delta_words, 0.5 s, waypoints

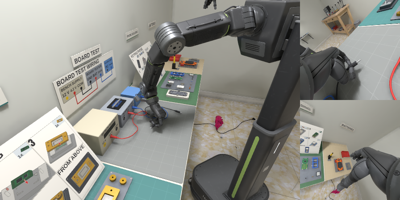R 407 77 1333, 0 100 0, -46 0 89, 81, tips 13 -10 103, 18 89 104, 3 89 105, -11 90 102, -24 88 86. L 23 565 676, -14 98 -15, -72 0 69, 1, tips 16 -28 90, 16 -47 92, 5 -38 53, -9 -35 47, -18 -35 43. Base. Camera 596, 0 52 85, 100 1 0

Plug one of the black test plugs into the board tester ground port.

R right 0 L left 53 up 4 away 9 cw 36 close 1t501494498i501506497m500500500r500501500l500500500 B500500500
